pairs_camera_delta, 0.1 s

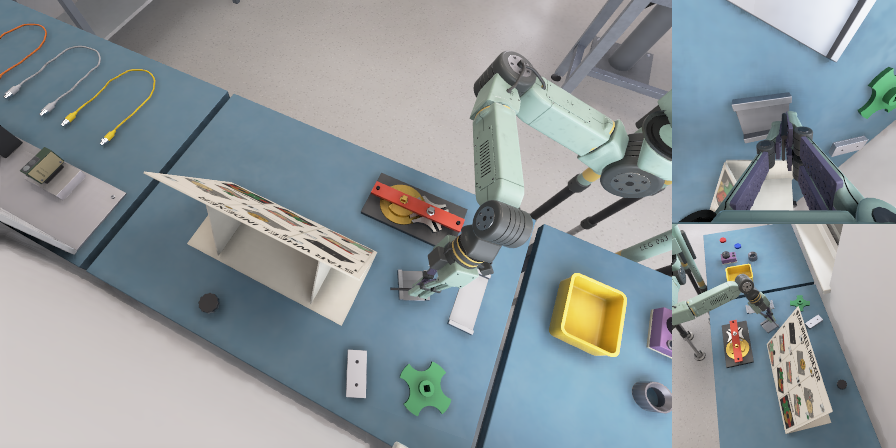R 186 143 743, -38 58 72, -2 78 -63, 4. Base. Camera 776, 2 -40 -92

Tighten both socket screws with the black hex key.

position x=+0 y=+0 z=+4 grip=-4 | base forward=+0 left=+0 turn_left=+0.0
